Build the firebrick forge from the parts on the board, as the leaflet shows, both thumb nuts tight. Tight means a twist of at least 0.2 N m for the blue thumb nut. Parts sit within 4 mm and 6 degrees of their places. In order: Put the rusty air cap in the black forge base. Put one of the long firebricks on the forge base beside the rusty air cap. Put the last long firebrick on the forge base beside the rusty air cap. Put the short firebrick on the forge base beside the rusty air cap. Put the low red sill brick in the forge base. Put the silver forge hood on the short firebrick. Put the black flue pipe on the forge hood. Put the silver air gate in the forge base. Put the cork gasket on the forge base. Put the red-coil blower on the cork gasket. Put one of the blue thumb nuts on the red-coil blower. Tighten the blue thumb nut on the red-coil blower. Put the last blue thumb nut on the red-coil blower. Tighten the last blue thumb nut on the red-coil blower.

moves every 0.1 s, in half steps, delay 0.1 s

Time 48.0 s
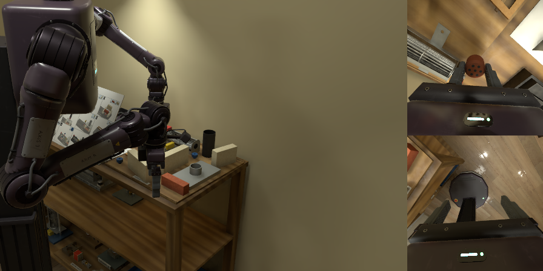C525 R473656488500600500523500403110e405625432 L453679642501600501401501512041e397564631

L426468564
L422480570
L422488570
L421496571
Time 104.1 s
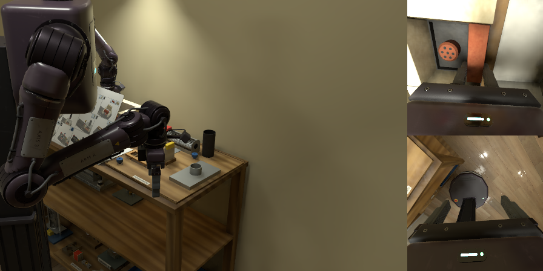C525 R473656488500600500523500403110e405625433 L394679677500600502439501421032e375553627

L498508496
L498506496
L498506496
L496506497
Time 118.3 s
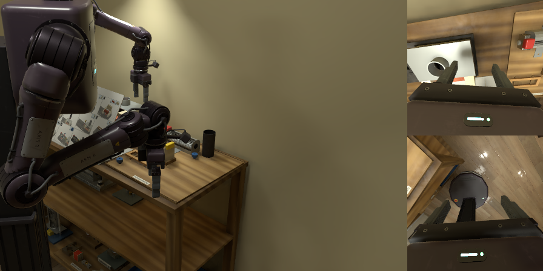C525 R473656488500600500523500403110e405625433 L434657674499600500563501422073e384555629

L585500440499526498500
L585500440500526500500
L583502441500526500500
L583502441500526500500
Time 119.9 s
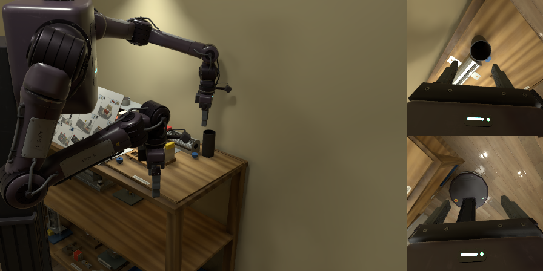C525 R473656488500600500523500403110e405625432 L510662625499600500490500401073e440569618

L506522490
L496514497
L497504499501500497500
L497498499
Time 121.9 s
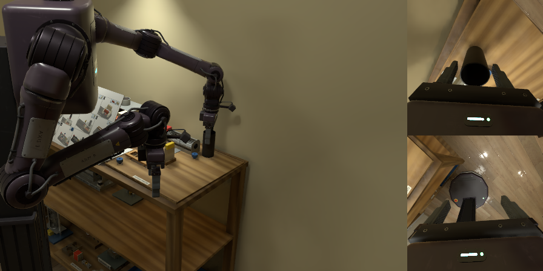C525 R473656488500600500523500403110e405625432 L514679623499600500485500401073e448578609

L496498497500500500460
L498498496500500500460
L496498497500500500490
L496496497500500500490
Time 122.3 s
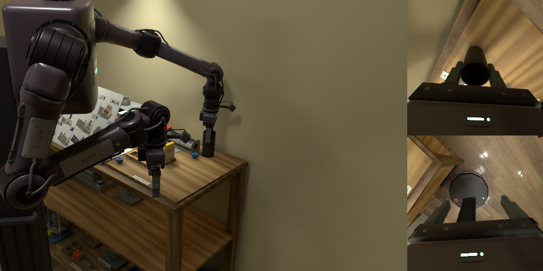C525 R473656488500600500523500403110e405625432 L514679623499600501485501401053e448578610

L496488497500500500490
L498476496e506484504
L496452500
L491430504500502500500
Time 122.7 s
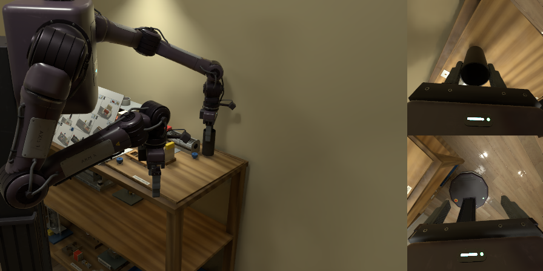C525 R473656488500600500523500403110e405625432 L514676623499600501485501401053e447576611

L476414511
L464406517500502500500
L447412529500504500500
L437424539e441454539
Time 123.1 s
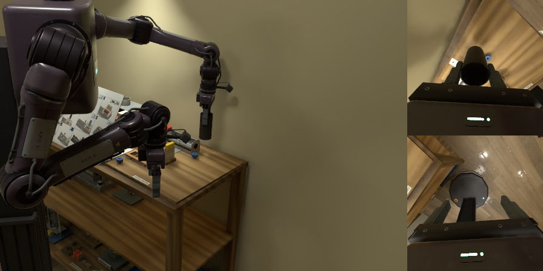C525 R473656488500600500523500403110e405625432 L508657626500600501484501401053e439567619

L425444547498504501500e435452535
L416462551499506503500
L411474555501506502500
L409482556500506500500
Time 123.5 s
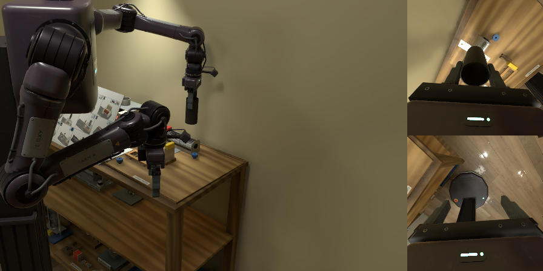C525 R473656488500600500523500403110e405625432 L491646638499600501480501402053e423559628

L408484554500506500500
L408484554500506500500
L409482556500506500500
L409484556500506500500
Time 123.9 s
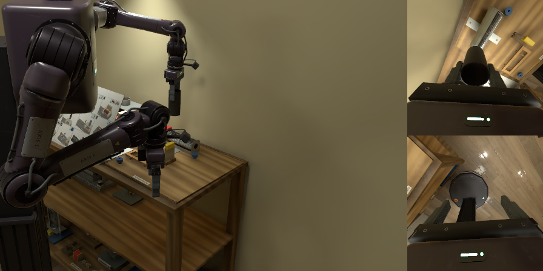C525 R472656488500600500523500403110e404625432 L471643651499600501475501403053e405557631

L408486554500506500500
L408486554501506502500
L408484554501506502500
L408484554500506500500
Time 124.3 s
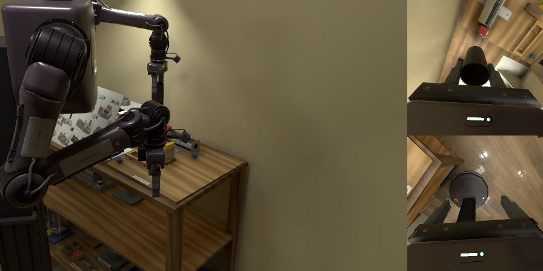C525 R472656488500600500523500403110e404625432 L451640663499600501471500404053e389555630

L409484556502506499500
L409484556502506499500
L410486553500504500500
L410488553501504502500
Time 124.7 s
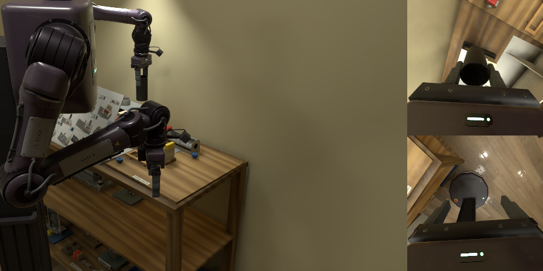C525 R472656488500600500523500403110e404625432 L431637676500600501466501406053e378554628

L419490549501506502500
Re504502503 L431492541e497484499
L448500531502504499500e502482499
L461506521e504488500
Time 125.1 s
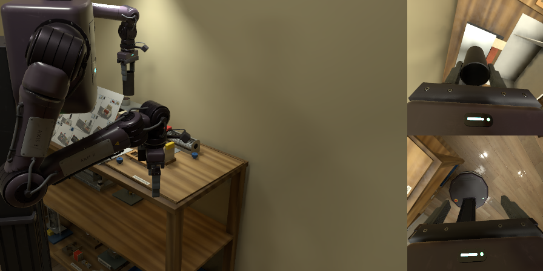C525 R473656488500600500523500403110e404625433 L414636687499600500463500407053e375552627

L478512510e510494502
L492518502e511502504
L498514496
L498508496
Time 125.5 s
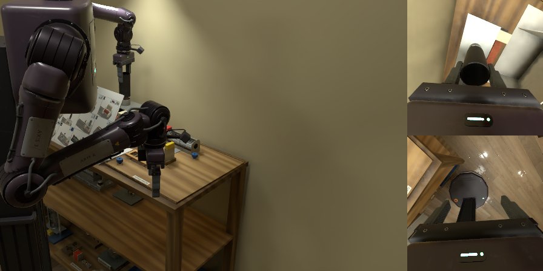C525 R473656488500600500523500403110e404625433 L411640690500600501462501407053e376550627

hold
L498500496
hold
hold
hold
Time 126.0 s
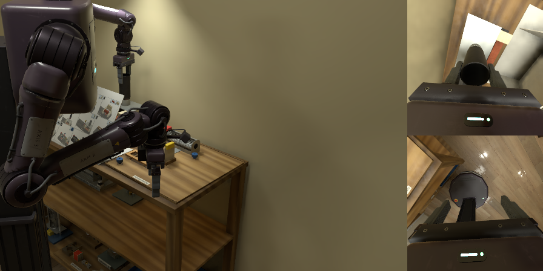C525 R472656488500600500523500403110e404625433 L411641690500600501462501407053e376550627

L498498496
L498502496
L498504496
L500504496
L501506497
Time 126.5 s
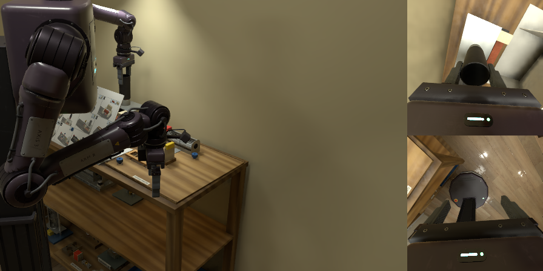C525 R473656488500600500523500403110e404625433 L411642690499600501462501407053e376550627

L499508498
L496508497
L498508496
L498508496
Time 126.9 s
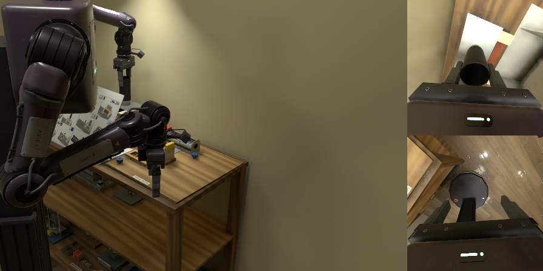C525 R473656488500600500523500403110e404625433 L411645690499600501462501407053e377551627

L498508496
L498508496
L498508496
L498508496
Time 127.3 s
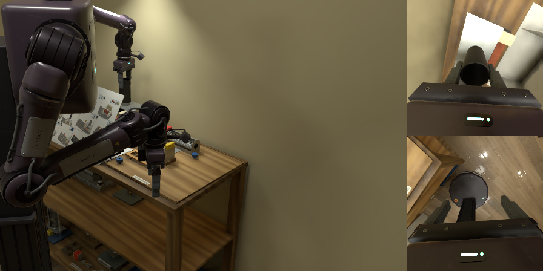C525 R473656488500600500523500403110e404625433 L411647689499600501462501407053e377551627

L498508496
L498508496
L499508498
L499510498
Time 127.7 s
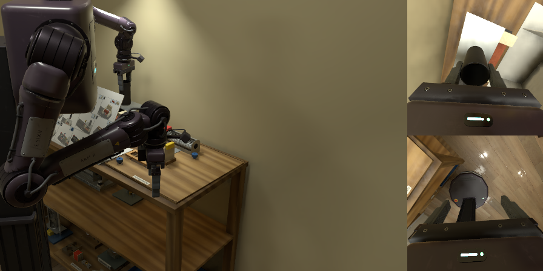C525 R473656488500600500523500403110e404625433 L411649689500600501462501407053e378551628

L498508496
L496504497
hold
hold
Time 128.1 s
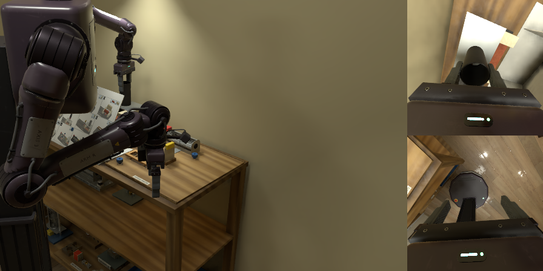C525 R473656488500600500523500403110e404625433 L411651690500600501462501407053e379552628

L499498498
hold
hold
hold
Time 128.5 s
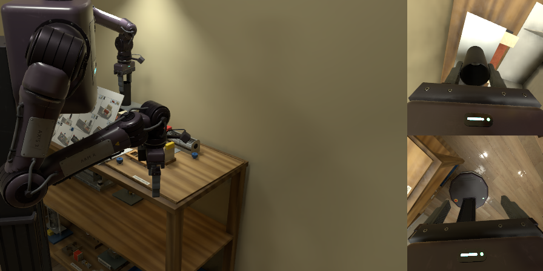C525 R473656488500600500523500403110e405625433 L411651690500600501462501407053e379552628

hold
L496498497
L496498495500500500515
hold
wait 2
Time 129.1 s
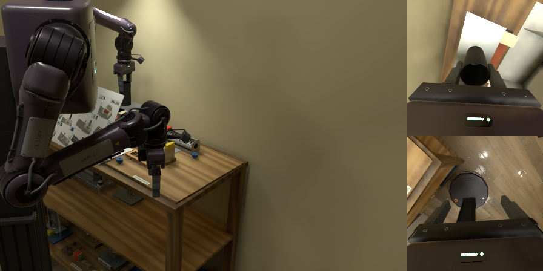C525 R473656488500600500523500403110e404625433 L411651690500600501462501407053e378552628

hold
hold
L500492496
L498480496
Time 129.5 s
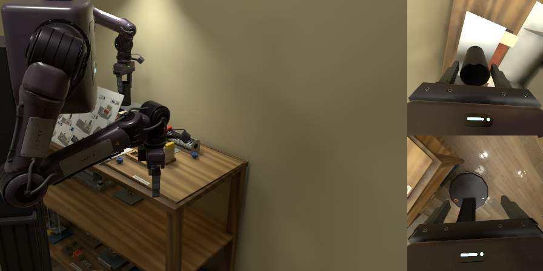C525 R473656488500600500523500403110e404625433 L411651690499600501462501407068e378552628

L498462492500502500500
L500442487500506500500
L503430468500514500468
L508430443500524500500e459458479
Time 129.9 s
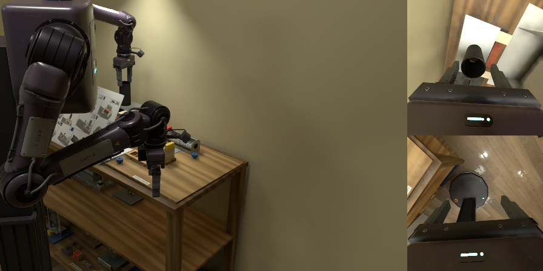C525 R473656488500600500523500403110e404625433 L411643688500600501460501408068e375550627

L514446427500532500500e462446476
L519470423500534500500e475452479
L526490424497536499500e485458483
L529506426497538499500
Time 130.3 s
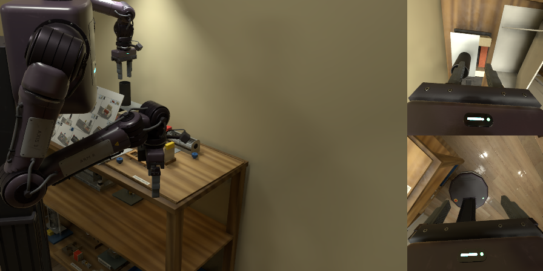C525 R472656488500600500523500403110e404625433 L415631672500600502438501421037e367539621

L531516430500536500500
L535522433500536500500
L537526434499536498500
L543530436499536498500
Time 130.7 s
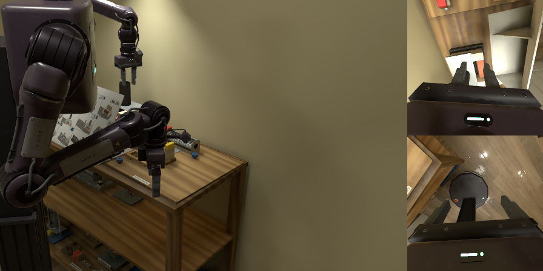C525 R473656488500600500523500403110e405625433 L423636657500600501419501442036e365536620

L543530436500536500500
L543530437500538500500
L543528437500538500500
L546528438500536500500
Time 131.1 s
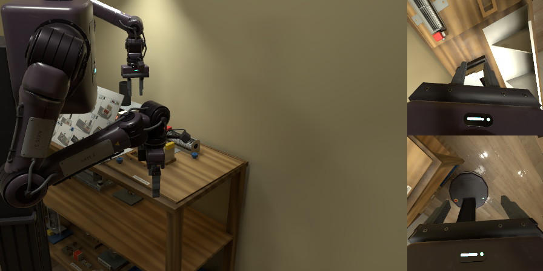C525 R473656488500600500523500403110e405625433 L433643644500600501405501468036e369538622

L546528438500536500500
L544530439500536500500
L545530441500536500500
L547530440499538498500
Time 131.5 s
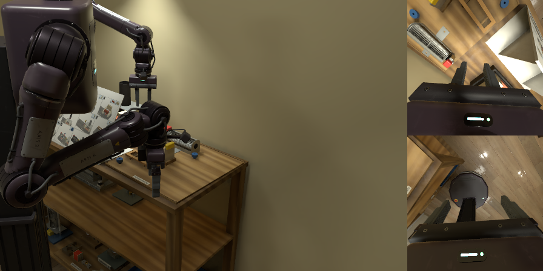C525 R473656488500600500523500403110e405625433 L443650631500600501400500495036e377545627

L550532441499538498500
L550530443500536500500
L550530443500536500500
L550532443502536499500
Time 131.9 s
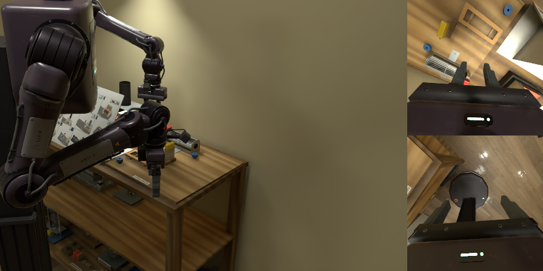C525 R473656488500600500523500403110e405625433 L455657618501600500403501524036e387555630

L550534443502536499500e560552500
L552534442500536500500e567544497
L552532447500536500500e565546492
L548532451500534500500e560546487
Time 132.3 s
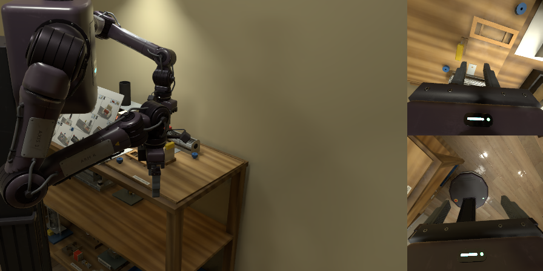C525 R473656488500600500523500403110e405625432 L467665606501600500413501550036e401567630

L534532464500524500500
L518524483501512497500
L503516492
L498506496
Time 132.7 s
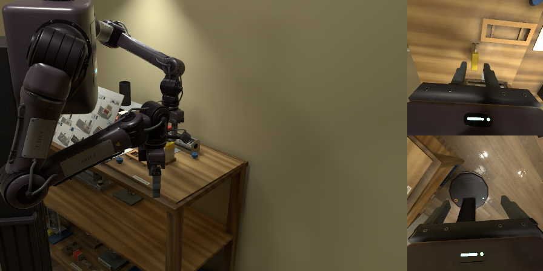C525 R473656488500600500523500403110e405625432 L473671600501600500422501563036e410574628

hold
hold
L499498498
hold
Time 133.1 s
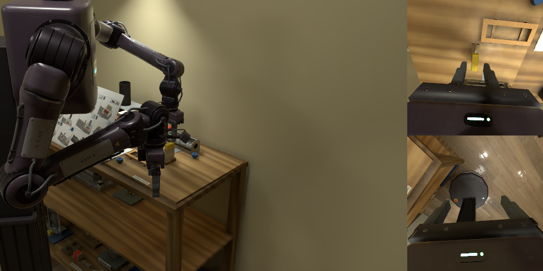C525 R472656488500600500523500403110e405625432 L473672600501600500422501563036e411575628

hold
L499498498
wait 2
L499506498
L501516497
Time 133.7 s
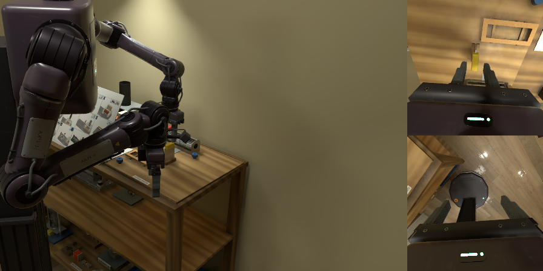C525 R473656488500600500523500403110e405625432 L474672600501600500422501562036e411575628

L501528497501500502500
L499536498
L496532497
L498520496
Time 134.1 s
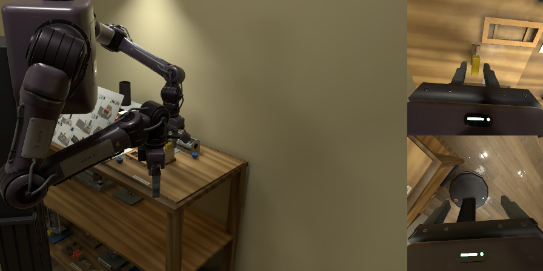C525 R473656488500600500523500403110e405625432 L474679600500600500422500562036e412578627

L498508496
hold
hold
L499498498500500500464
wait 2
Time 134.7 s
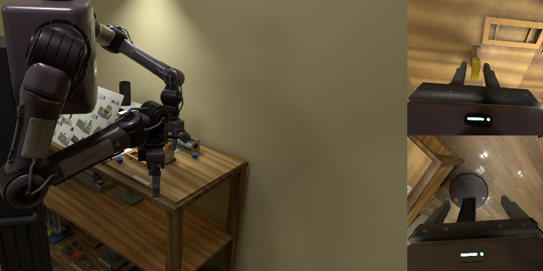C525 R473656488500600500523500403110e405625432 L474681600500600500422500562036e413579626

hold
hold
hold
L497496499
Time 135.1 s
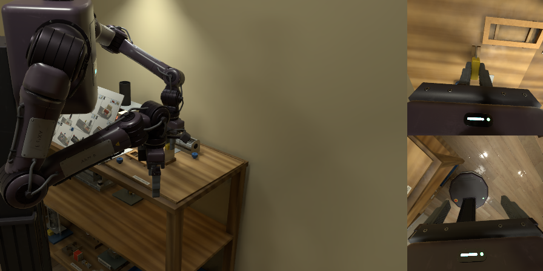C525 R473656488500600500523500403110e405625432 L474681600500600500422500563015e413579626

L497488499
L497474499
L498454501
L494436505
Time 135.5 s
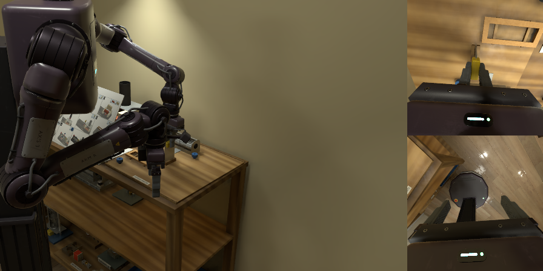C525 R473656488500600500523500403110e405625432 L474677600500600500422500563015e412578627

L482424522
L468424540
L456448561
L446478574500498500500
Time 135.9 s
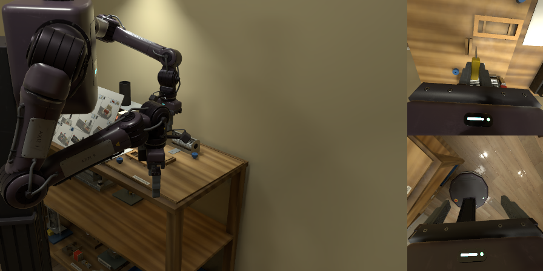C525 R473656488500600500523500403110e405625432 L469662607501600500422500563015e405570630

L449496570
L457500558
L470500539
L483498521
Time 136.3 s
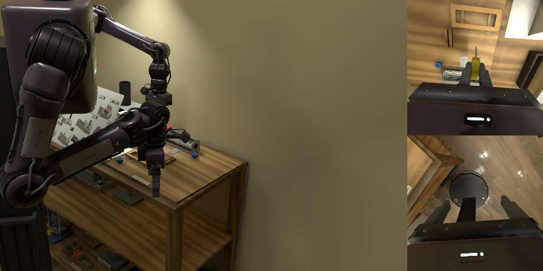C525 R472656488500600500523500403110e405625432 L460661621501600500421501562015e393561631

L493498508
hold
hold
B499501500
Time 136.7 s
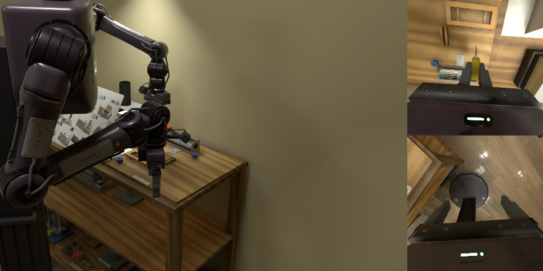C525 R473656488500600500523500403110e405625433 L458661624501600500421500562015e391560630

B495506500
B487516500
B477527500
B469536500
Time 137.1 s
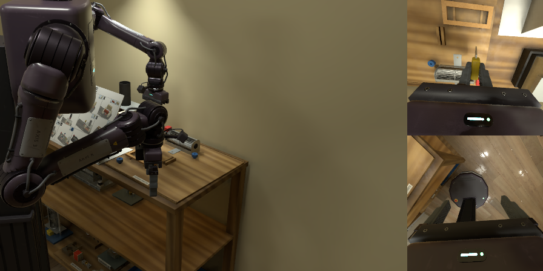C525 R469656490499600501523501403110e401625435 L454661626500600501421500562015e388560633

B464542500
B463545500
B464543500
B468538500
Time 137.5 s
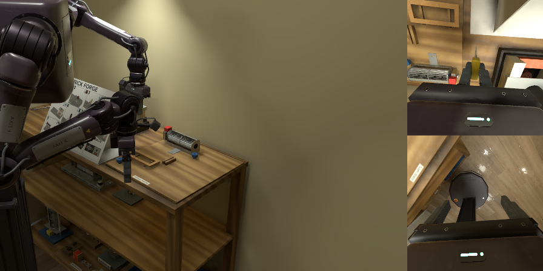C525 R447656507500600500523500403110e383625448 L432661643501600500421501562015e369559647

B475529499
B484519499
B493508500
hold
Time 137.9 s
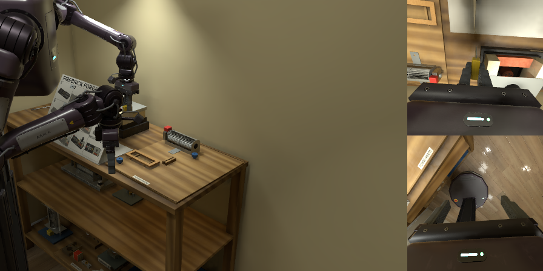C525 R435656516500600500523500403110e368625460 L420661651501600500421501562015e356560657

hold
hold
hold
hold
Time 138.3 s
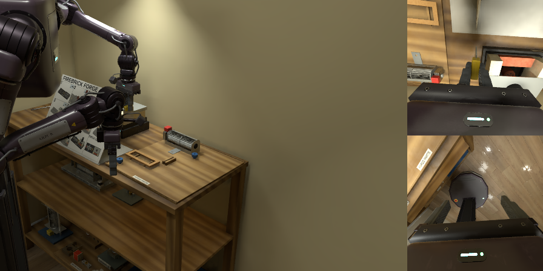C525 R437656514500600500523500403110e368625460 L422661650500600500422500562015e356560658

hold
hold
hold
hold
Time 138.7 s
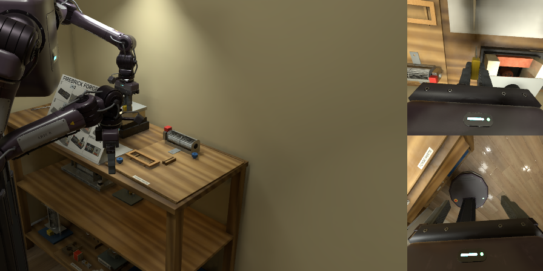C525 R436656515500600500523500403110e368625460 L421661651501600500421500562015e355560658

L499488498
L494474501
L484454503
L472440511498500501500
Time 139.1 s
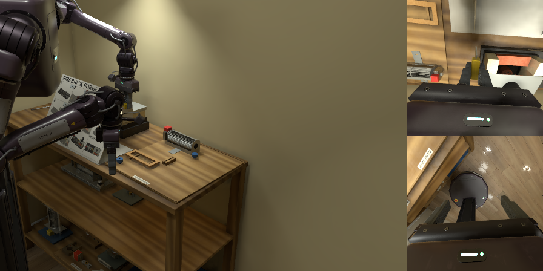C525 R436656515500600500523500403110e368625460 L421658651501600500422500562015e354559658

L452438525
L436442542497500504500
L426454555497498504500
L424468563495498503500
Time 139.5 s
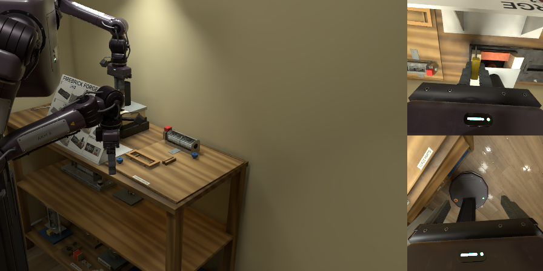C525 R436656515500600500523500403110e368625460 L410645659499600498421500562015e344549655

L425480571495500503500
L430488575497500504500
L436494579497498504500
L442502583497498504500e501506502
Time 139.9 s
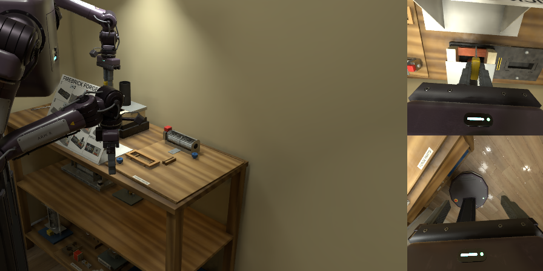C525 R436656515500600500523500403110e368625460 L394642675497600495421501561015e335541651

L453512587497500504500
L464524588497500504500
L471542583
L481556573499500503500
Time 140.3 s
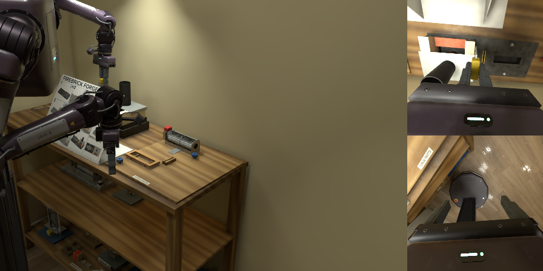C525 R436656515500600500523500403110e368625460 L384646695495599491420501561015e339544653

L490566553499500503500
L495572531
L497560512
L499544503
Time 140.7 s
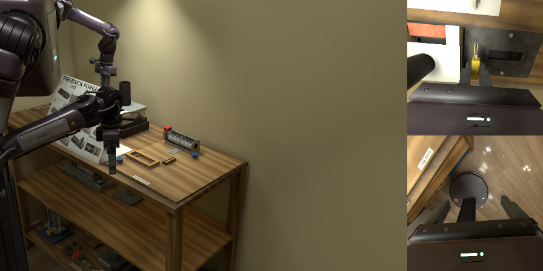C525 R436656515500600500523500403110e368625460 L382661706493599490420501561015e350556657

L499530498
L497522495
L500514496
L500508496
